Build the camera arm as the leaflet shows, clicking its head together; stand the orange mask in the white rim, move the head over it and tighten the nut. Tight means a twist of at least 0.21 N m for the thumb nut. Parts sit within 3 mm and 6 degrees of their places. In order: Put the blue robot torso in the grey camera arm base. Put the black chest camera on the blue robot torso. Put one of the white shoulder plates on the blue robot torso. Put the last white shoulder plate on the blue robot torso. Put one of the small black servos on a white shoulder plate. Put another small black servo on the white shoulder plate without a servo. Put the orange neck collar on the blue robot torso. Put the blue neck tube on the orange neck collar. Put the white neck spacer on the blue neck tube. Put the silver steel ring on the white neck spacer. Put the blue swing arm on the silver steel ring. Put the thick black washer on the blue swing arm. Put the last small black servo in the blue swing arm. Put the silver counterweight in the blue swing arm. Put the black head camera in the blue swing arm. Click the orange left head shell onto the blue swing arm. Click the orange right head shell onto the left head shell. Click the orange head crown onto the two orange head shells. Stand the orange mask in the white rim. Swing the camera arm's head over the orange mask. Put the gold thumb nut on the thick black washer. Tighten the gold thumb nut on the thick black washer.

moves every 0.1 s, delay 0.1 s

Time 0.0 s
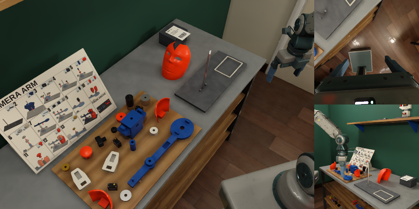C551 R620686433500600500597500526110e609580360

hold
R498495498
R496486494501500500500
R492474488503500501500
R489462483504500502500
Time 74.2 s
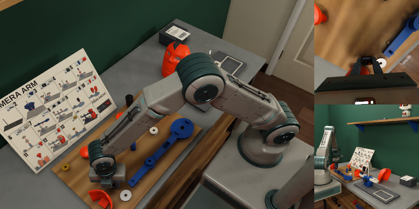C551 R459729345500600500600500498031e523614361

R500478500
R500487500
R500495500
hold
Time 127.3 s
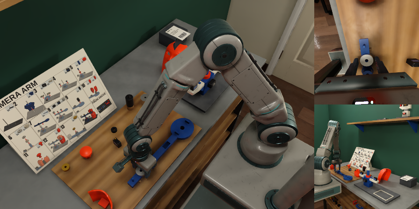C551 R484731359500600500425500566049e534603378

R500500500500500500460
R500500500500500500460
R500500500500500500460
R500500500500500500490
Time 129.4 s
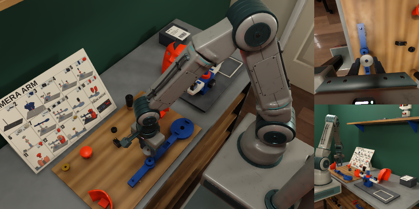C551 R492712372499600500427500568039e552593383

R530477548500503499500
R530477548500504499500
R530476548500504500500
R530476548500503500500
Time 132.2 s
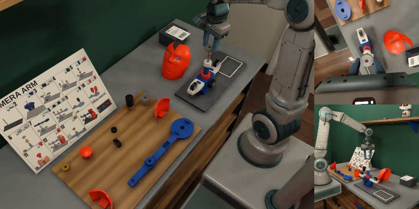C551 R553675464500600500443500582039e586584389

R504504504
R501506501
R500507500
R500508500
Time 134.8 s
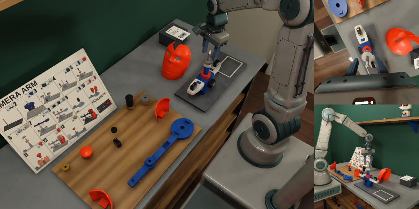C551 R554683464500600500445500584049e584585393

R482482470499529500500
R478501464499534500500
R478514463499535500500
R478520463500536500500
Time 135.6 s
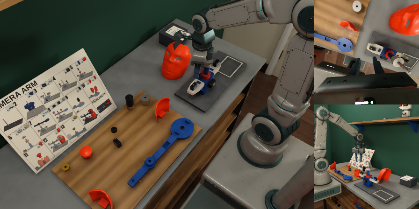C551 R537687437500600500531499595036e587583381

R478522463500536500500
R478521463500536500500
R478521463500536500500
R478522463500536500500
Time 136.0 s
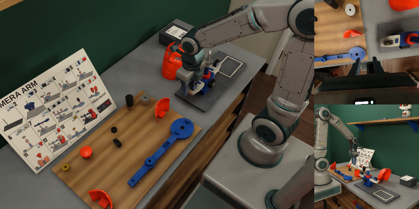C551 R528696422501600500573499568036e585583381

R478522463500537501500
R478522463500537501500
R478522463499536501500
R478522463499536500500
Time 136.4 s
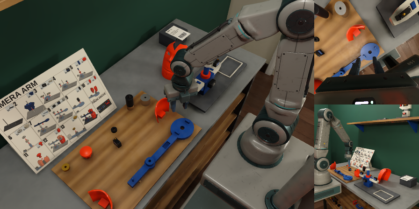C551 R519705407500600501597500524036e578584383

R479522463500536500500
R478522463500536500500
R478522463500536500500
R479520465500535500500
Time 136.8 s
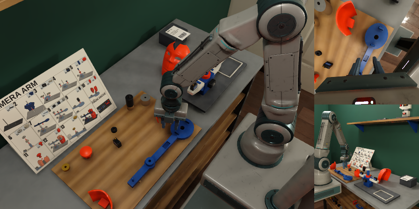C551 R510714392500600500597500474036e567587384

R481519468500532501500
R486515475500525501500
R490510483500517501500
R495504491500509500500
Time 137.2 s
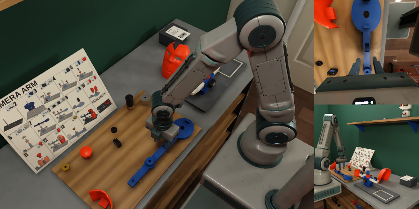C551 R503721381500600500579500438036e555591381

hold
hold
R500500501
hold
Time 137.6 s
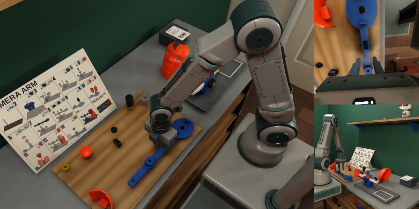C551 R502722379500600500575500434036e553592379

hold
R500509500
R500519500
R500527500
R500528500
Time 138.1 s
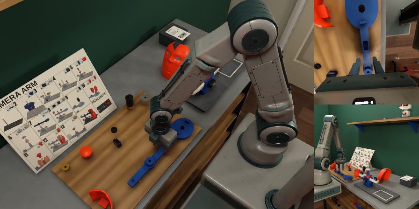C551 R502725379500600500576500435036e550593380

R501524500500499501500
R500517500e485509505
R500509500e492505504
hold
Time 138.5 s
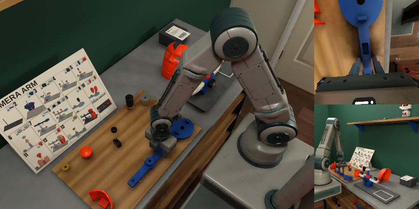C551 R502735379500600500576500435036e542598380

hold
R500499500500500500464
hold
hold
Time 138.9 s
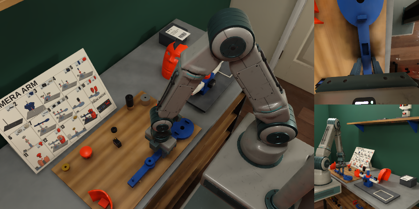C551 R502736379500600500576500435025e541598381

hold
R500499500
R500493500
R500486500
R501477500
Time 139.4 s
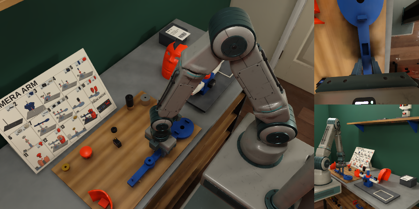C551 R502734379500600500576500435025e542598381

R501473500
R500475500
R500482500
R500491500
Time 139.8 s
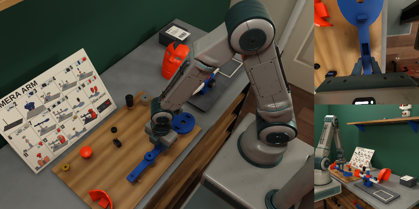C551 R502724379499600500576501435025e550593380

hold
hold
R500489501
R501477504500498500500
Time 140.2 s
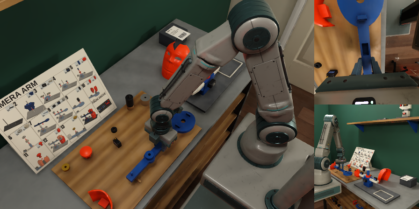C551 R502723379500600500576500435025e552592380

R506465514500490500500
R511461525500481499500
R516465537500471499500
R519472544500466500500
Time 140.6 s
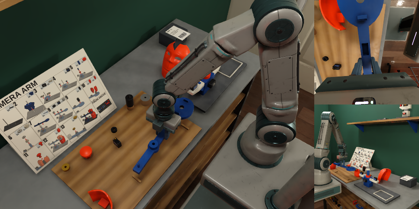C551 R505709386500600500587500450025e563588381

R521477548500463500500
R521477549500463500500
R521477548500462499500
R520477548501462500500
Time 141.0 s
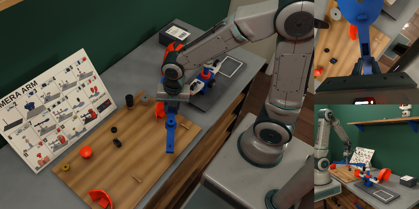C551 R513699405499600499600501499025e576585382

R520477549501462500500
R521477548501463500500
R521477549501463500500
R521478548501462500500
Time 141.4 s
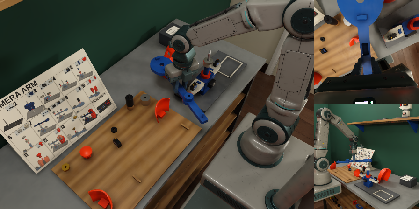C551 R522690424500600499587501550025e582584382

R520478549501462500500
R520478548501463500500
R520478547500464500500
R519479543500466500500
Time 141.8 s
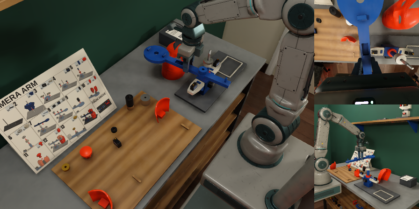C551 R531681444500600500550501587025e583584385

R514484534501473500500
R510489523501482500500
R505494512501491500500
hold
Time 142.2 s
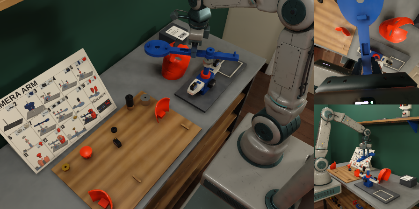C551 R536675456500600499518500598025e582584389

hold
hold
hold
R501500505
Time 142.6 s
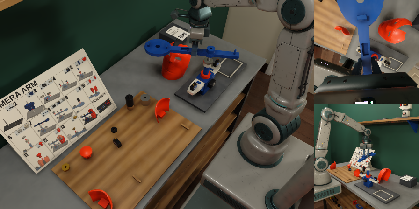C551 R536675457500600500517500599025e582584389

R502500510
R503501515
R504501516
R504501516
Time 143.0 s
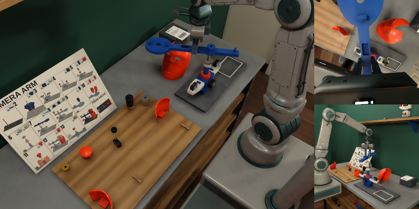C551 R537675461500600500517500599025e581585391

R504501516
R503502513501499500500
R502502508
R501503504
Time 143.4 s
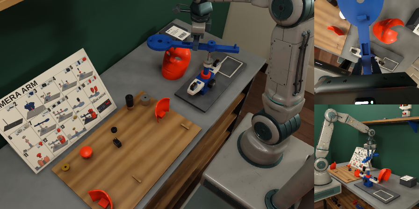C551 R539676467500600500516500599025e579586395

R500504501
R500506500
R500507500
R500507500
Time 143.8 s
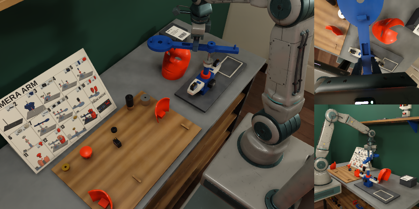C551 R539678467500600501516499599025e579586396

R500506500
R500503500
R500501500
hold
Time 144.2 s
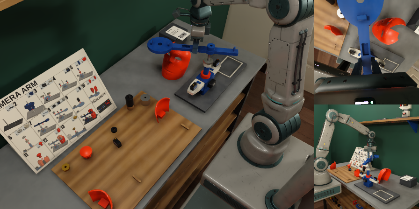C551 R539680467500600501516499599025e578587397

hold
R500503500
R500507500
R500514500
R500518500
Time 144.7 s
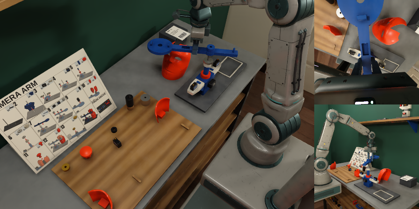C551 R539682467500600501516499599025e578587398

R500520499
R500519499
R500514500
R500510500
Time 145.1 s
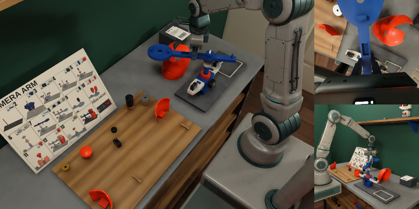C551 R539690467500600501516499599025e576588400

R500504500
hold
hold
R500501500500500500515
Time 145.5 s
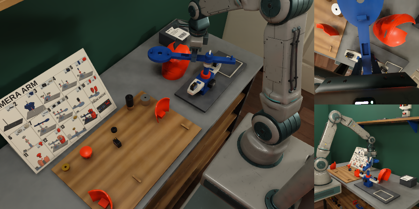C551 R539692467501600500516499599025e575588402

R500500500500500500509
hold
hold
R500500500
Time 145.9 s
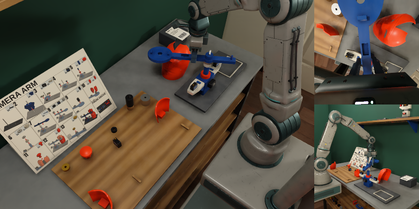C551 R539692467501600500516500599034e575588402

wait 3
R500490500
R498479499
R491468493499501499500
R481468486499501498504
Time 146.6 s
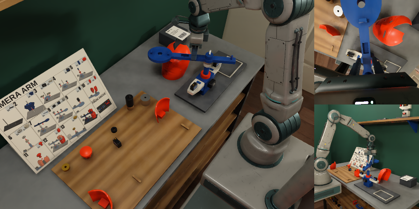C551 R538687467501600500516499599034e576588400

R469484478499501497500
R462506472499501496497
R458522469498502495500
R457526470498502495500
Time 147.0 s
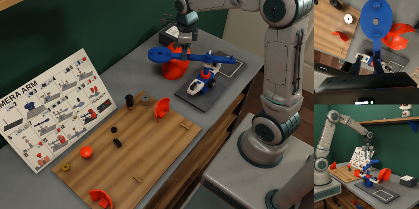C551 R526683458505600499518500598035e574587397

R458526470499502495500
R459526470499501495500
R459526469499501495500
R459526469498501495500
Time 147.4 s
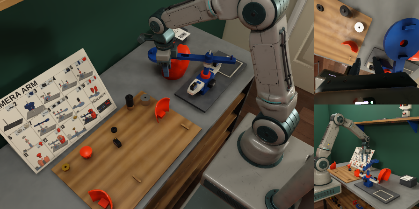C551 R508693446513599497520500598035e563591400

R459526469499502496500
R459526470499502496500
R459526470499501496500
R458526470499501495500
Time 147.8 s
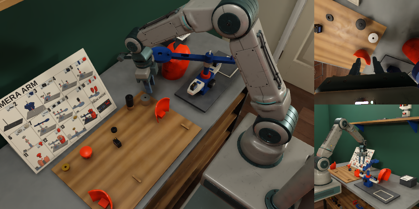C551 R491704434519598495523501597035e548599402

R458526470499502495500
R459526470499502496500
R459526470499501496500
R460526470499501496500
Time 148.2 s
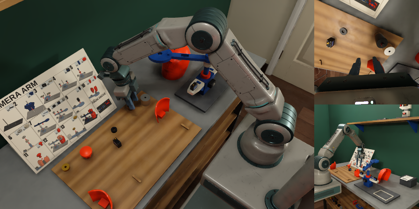C551 R474714422526596493525500597035e532610402

R461525471499502496500
R464523474499502496500
R472518480499501497500
R480512486499500498500
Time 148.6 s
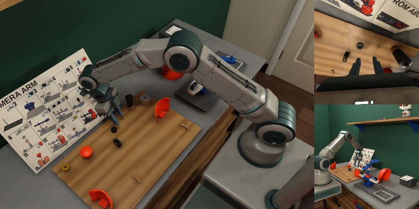C551 R459724410532594491527500596035e517626399

R490505492500500499500
R497502497
hold
hold
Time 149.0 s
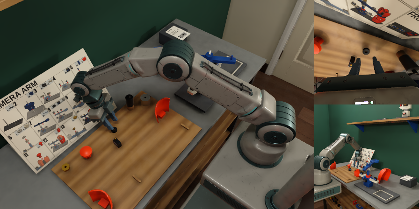C551 R455727408533594491527500596035e512633397

hold
hold
R500506500
R500513500
R500518499
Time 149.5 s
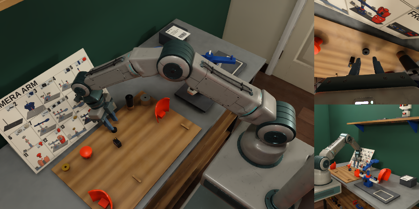C551 R455728408533594491527500596035e512633397

R500519499
R500516500
R500512500
R500506500
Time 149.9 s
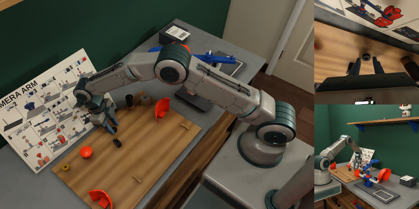C551 R455735407533594491527500596035e510637397

hold
hold
R500499500500500501464
hold
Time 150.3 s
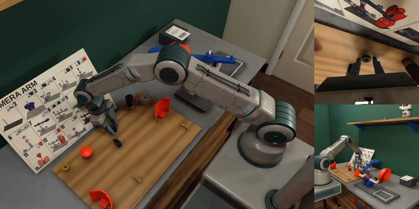C551 R455736407533594491527500596034e510637398

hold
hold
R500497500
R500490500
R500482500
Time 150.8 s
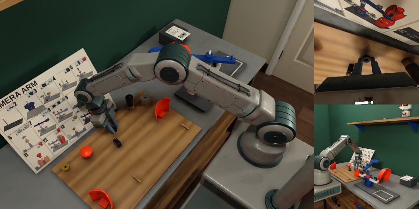C551 R455736407532594491527500596025e510637398

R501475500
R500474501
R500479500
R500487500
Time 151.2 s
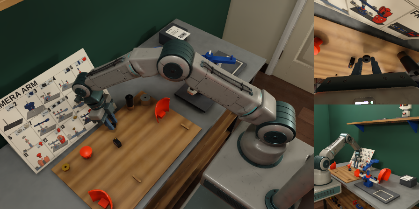C551 R455727407532594491527500596025e513632397

hold
hold
hold
hold
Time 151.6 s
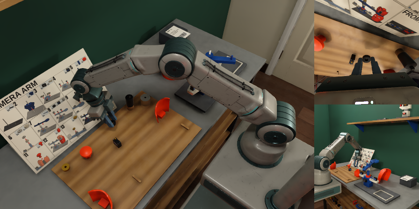C551 R455724407532594491527500596025e514630397

R508495505
R518490511500501500500
R531482519500502500500
R539478524
R544475527500502500500
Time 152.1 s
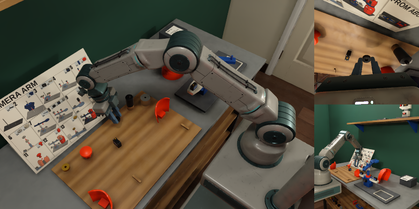C551 R462720411532594491528500596025e518624398

R546475528500503499500
R547474529500503499500
R547474529500502499500
R547474529500502500500
